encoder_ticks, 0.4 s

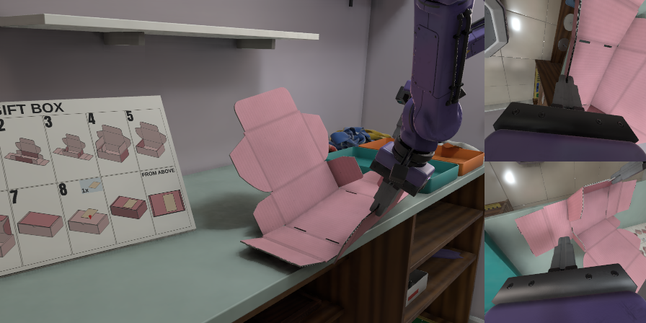R joints 159 35 14 113 -3 -49 22, 489 -188 977, 15 45 -88, -5 89 45, 0. L joints 148 9 37 133 -89 -33 36, 414 60 876, 42 -12 -90, 91 8 41, 2. Torso joints 680. Base. Camera 50 878 1166, 64 -73 -23, -75 -67 2
3854,2447,2213,3335,2016,1488,2297,0,3736,2151,2468,3565,1033,1674,2462,2,680,0,0,2048

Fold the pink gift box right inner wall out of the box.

3877,2221,2262,3360,2001,1561,2420,0,3735,2134,2475,3555,1064,1663,2447,0,680,0,0,2048
